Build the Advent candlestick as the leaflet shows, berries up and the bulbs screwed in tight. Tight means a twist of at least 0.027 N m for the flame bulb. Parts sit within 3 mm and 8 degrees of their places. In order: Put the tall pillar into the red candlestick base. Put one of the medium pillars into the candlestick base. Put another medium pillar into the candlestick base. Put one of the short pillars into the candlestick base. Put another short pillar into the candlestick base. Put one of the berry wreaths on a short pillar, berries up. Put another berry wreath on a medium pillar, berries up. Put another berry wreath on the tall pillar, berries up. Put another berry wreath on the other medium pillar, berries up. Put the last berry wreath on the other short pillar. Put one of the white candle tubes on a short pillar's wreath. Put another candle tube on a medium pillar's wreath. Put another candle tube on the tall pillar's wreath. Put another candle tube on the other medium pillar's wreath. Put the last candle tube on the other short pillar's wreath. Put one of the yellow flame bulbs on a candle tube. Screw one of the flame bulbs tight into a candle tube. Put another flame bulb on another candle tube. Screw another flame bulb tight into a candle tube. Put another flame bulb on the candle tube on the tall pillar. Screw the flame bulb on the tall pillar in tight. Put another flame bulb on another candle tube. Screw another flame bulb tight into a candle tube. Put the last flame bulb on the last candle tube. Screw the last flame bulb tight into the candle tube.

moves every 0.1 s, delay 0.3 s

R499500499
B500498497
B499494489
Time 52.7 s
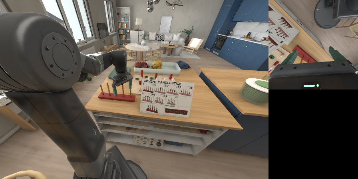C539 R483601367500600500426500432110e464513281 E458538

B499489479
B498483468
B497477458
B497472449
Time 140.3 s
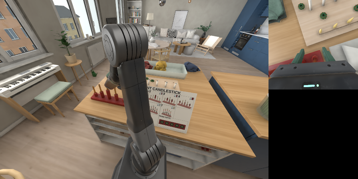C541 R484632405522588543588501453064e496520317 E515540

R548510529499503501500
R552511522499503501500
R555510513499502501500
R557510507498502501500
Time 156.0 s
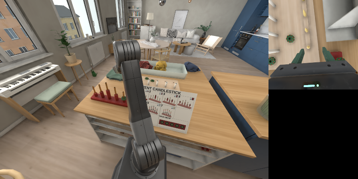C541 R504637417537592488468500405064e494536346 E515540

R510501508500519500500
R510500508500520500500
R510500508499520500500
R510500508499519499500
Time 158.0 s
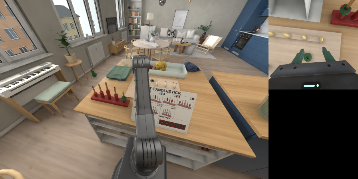C541 R520639436499590457400500502064e510560372 E515540

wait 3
R500499498
hold
hold
R500499499
hold
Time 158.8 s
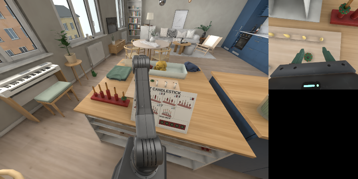C541 R520639436499590457400500503064e511560372 E515540

hold
R501499500500502500500
R503499502500505500500
R505499505500510500500
R506500507500514500500
R507501508500516500500
R508501509500518501500
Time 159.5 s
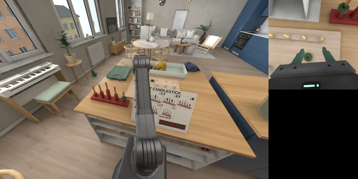C541 R520639437497590457400501507064e511561373 E515540

R508500511500519501500
R509501512499519500500
R508501511499519500500
R508501511500519501500
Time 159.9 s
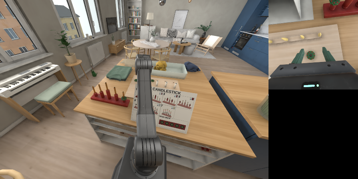C541 R523639440487590459405500530064e516565375 E515540

R508500511501519501500
R508501511500519500500
R508500511500519500500
R508500511500519501500
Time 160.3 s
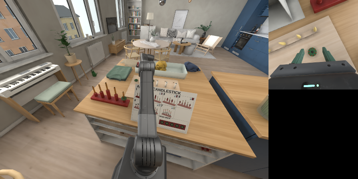C541 R527640447474590464419500558064e522570378 E515540

R508499510500519501500
R508500510500519501500
R508500511500519500500
R509500512500519500500
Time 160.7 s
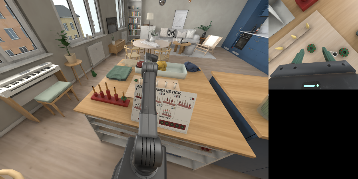C541 R529640451466589471436500577064e526572379 E515540

R509500512500519501500
R510501512500519501500
R510501512500519501500
R509500512500519501500
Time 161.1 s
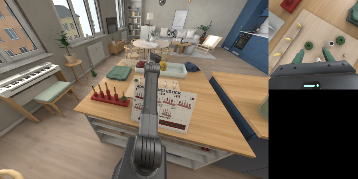C541 R533640457458589483463501593064e531574379 E515540

R510499512501519500500
R510500513501519500500
R509500513500519501500
R510500513500519501500
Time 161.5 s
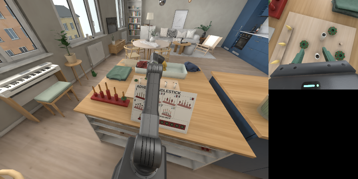C541 R537641462454588493488501599064e534574378 E515540

R510500512501519500500
R510500511501519500500
R510500511501519500500
R510500512501519500500
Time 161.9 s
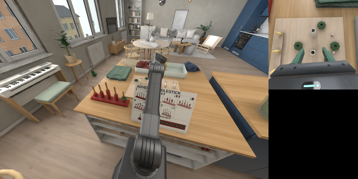C541 R542641469453588509520501598064e537572377 E515540

R510500512501519500500
R510500512500519501500
R511500513500519501500
R511502513501519500500
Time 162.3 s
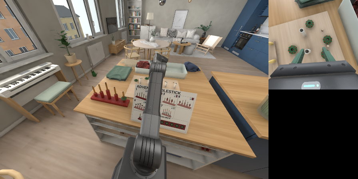C541 R546642474457588522547500588064e538570376 E515540

R511506512501519500500
R511510511501518500500
R510513510501517500500
R509514509501515500500
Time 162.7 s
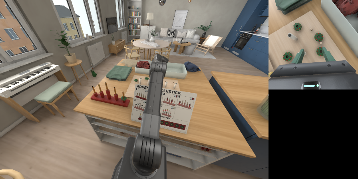C541 R550643480463587532567501574064e538570376 E515540

R508512507501512500500
R506510505500510500500
R504506503500507500500
R502504501501504500500
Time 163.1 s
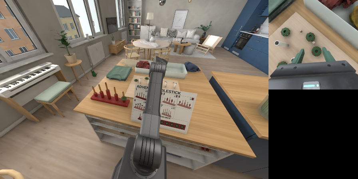C541 R555648484472587541584501555064e537571377 E515540

R501502500
R501500499500501499500
hold
hold
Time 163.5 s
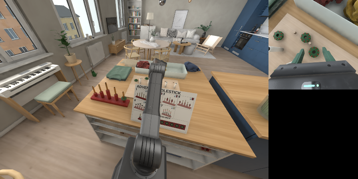C541 R556652486477587544589501545064e537573377 E515540

hold
R500506499
R500514498
R500523498
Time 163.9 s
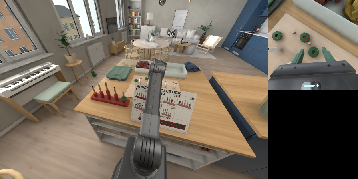C541 R557652486478587545589500545064e537573377 E515540

R500526498
R499522498
R500513499
R500505499
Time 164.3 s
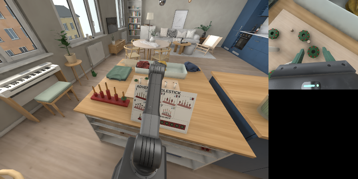C541 R557661486478587544589500545064e537576379 E515540

hold
hold
R500499499500500500476
hold
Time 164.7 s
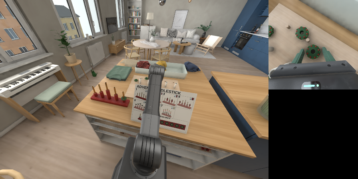C541 R557665486478587544589500545064e537578380 E515540

hold
hold
hold
R499499499
R499499499500500500492
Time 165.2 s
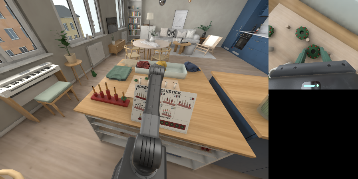C541 R557665486478587544589500545048e538578380 E515540

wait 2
R500496499
R499491499
R499483499
R500478499
R500480499
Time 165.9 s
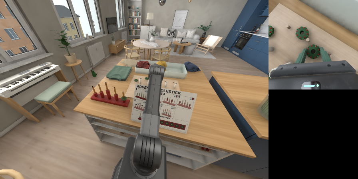C541 R557664486478587544589500545048e537577379 E515540

R500485499
R500492499
R500497499
hold
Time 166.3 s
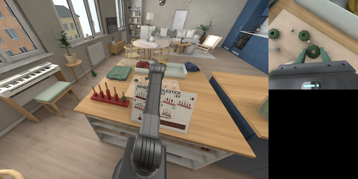C541 R557656486478587544589500545048e537574378 E515540

hold
R496494496
R492488492
R485479486500499500500
